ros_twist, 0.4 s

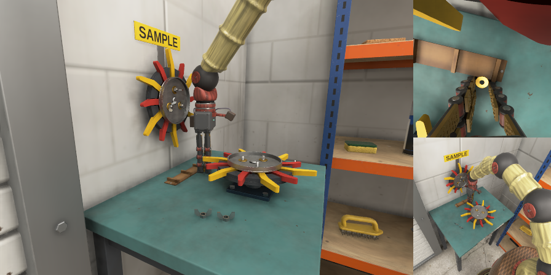R 707 -261 20, 0 0 -100, 18 -98 0, 23. Base. Camera 430 372 260, 39 -90 -21, -92 -39 0

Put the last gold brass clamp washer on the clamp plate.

twist: {linear: {x: -0.014, y: 0.008, z: 0.098}, angular: {x: 0.01, y: -0.02, z: -0.42}}
gripper: {position: 0.019}
cmd_vel: {linear: {x: 0.000, y: 0.000}, angular: {z: 0.000}}
